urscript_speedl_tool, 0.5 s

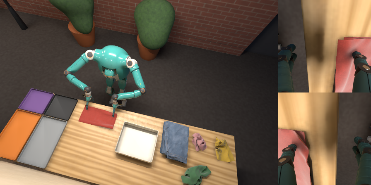R -500 1687 756, -7 95 -30, 21 31 93, 126, tips 0 -75 146, 12 75 146, -12 74 146. L -192 1686 672, -6 95 -30, -22 -31 -93, 126, tips 0 75 146, 12 -74 146, -12 -74 146. Base. Camera 2483, 5 87 48, 100 -5 0

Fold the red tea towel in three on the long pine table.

speedl(in_tool([0.000, 0.001, 0.005, 0.00, 0.00, 0.00]), a=5) # right
rq_move(0) # right
set_thumb([0.000, 0.000, 0.000]) # right
set_index([0.000, 0.000, 0.000]) # right
set_middle([0.000, 0.000, 0.000]) # right
speedl(in_tool([0.000, 0.000, 0.005, 0.00, 0.00, 0.00]), a=5) # left
rq_move(0) # left
set_thumb([0.000, 0.002, -0.002]) # left
set_index([0.000, 0.000, 0.000]) # left
set_middle([0.000, 0.000, 0.000]) # left
set_base([0.000, 0.000, 0.000])
